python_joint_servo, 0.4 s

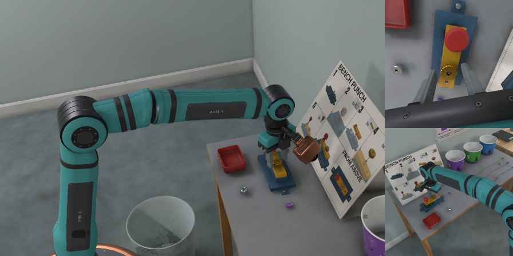R joints -31 10 96 0 74 75, 649 356 71, 0 0 -100, 69 73 0, 46. Camera 828 -880 1228, -26 73 -63, 96 25 -11
arm.servo_j([-0.545, 0.167, 1.671, -0.001, 1.300, 1.302])
arm.gripper.move(0.046)

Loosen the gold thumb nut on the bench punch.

arm.servo_j([-0.546, 0.169, 1.670, -0.002, 1.301, 1.303])
arm.gripper.move(0.000)
